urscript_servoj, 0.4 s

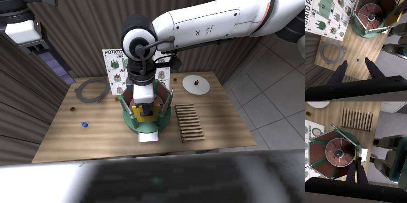R joints 106 12 -97 109 -76 81 3, 342 11 250, 0 0 -100, -100 -3 0, 7. L joints 106 55 -86 99 102 -105 -14, 451 293 345, 0 0 -100, -86 -51 0, 70. Torso joints 403. Base. Head -3 56. Camera 141 -4 599, 56 -3 -83, -5 -100 0
servoj([1.8502, 0.2099, -1.7015, 1.8957, -1.3319, 1.4205, 0.0535]) # right
rq_move(242) # right
servoj([1.8448, 0.9663, -1.4987, 1.7299, 1.7753, -1.8383, -0.2372]) # left
rq_move(116) # left
set_torso([0.403])
set_base([0.000, 0.000, 0.0000])
set_head([-0.0518, 0.9771])

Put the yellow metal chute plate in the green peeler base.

servoj([1.7712, 0.1957, -1.7878, 1.9030, -1.4388, 1.3409, 0.0745]) # right
rq_move(255) # right
servoj([1.8414, 0.9679, -1.5002, 1.7326, 1.7729, -1.8342, -0.2371]) # left
set_torso([0.405])
set_base([0.000, 0.000, 0.0001])
set_head([-0.0501, 0.9764])
